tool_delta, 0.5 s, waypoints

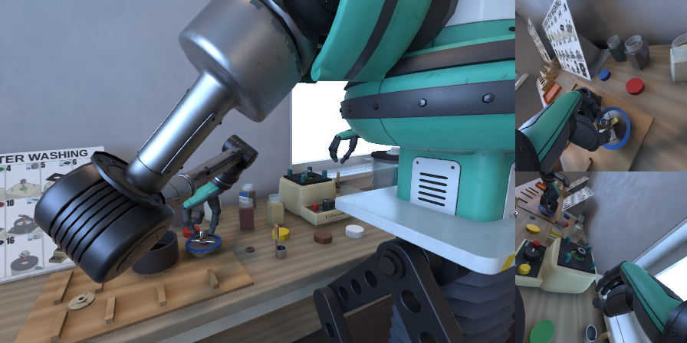R 305 193 942, -26 96 2, -96 -26 6, 10, tips 15 35 124, 21 59 125, 4 60 125, -12 60 122, -27 62 109. L -145 283 570, 0 100 0, 100 0 -7, 15, tips 15 -26 124, 15 -68 125, 6 -44 74, -10 -40 66, -21 -39 59. Base. Camera 343, -1 24 97, 100 3 0

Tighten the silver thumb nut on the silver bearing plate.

R500500500500500500501t500500500i500500500m500500500r500500500l500500500 L501500502500500499494t500496500i500504500m500500500r500501500l500499499 B500500500
